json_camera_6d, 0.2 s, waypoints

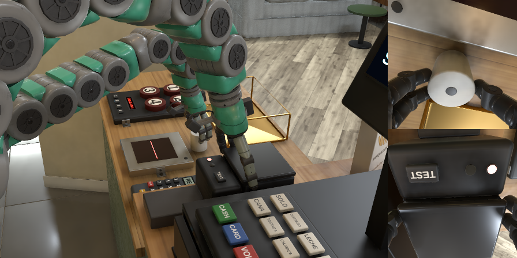R 90 66 919, 22 81 54, -28 -48 83, 116, tips 0 -67 146, 12 66 147, -12 66 148. L 15 12 1410, 17 80 57, -47 -45 76, 45, tips 0 31 145, 12 -31 146, -12 -30 146. Camera 771, 2 -87 -50
{"right": {"position": [0.090, 0.066, 0.919], "rotation": [-0.935, 0.332, -0.126, -0.281, -0.477, 0.833], "gripper": 0.116, "thumb": [0.000, -0.067, 0.146], "index": [0.012, 0.066, 0.147], "middle": [-0.012, 0.066, 0.148]}, "left": {"position": [0.015, 0.012, 1.410], "rotation": [-0.866, 0.397, -0.304, -0.471, -0.447, 0.760], "gripper": 0.045, "thumb": [0.000, 0.031, 0.145], "index": [0.012, -0.031, 0.146], "middle": [-0.012, -0.030, 0.146]}}

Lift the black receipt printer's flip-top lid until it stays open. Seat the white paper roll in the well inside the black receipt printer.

{"right": {"position": [0.091, 0.057, 0.915], "rotation": [-0.935, 0.332, -0.126, -0.282, -0.478, 0.832], "gripper": 0.101, "thumb": [0.000, -0.056, 0.148], "index": [0.012, 0.058, 0.149], "middle": [-0.012, 0.057, 0.149]}, "left": {"position": [0.013, -0.013, 1.389], "rotation": [-0.866, 0.396, -0.304, -0.471, -0.447, 0.760], "gripper": 0.030, "thumb": [0.000, 0.020, 0.142], "index": [0.012, -0.021, 0.145], "middle": [-0.012, -0.022, 0.145]}}
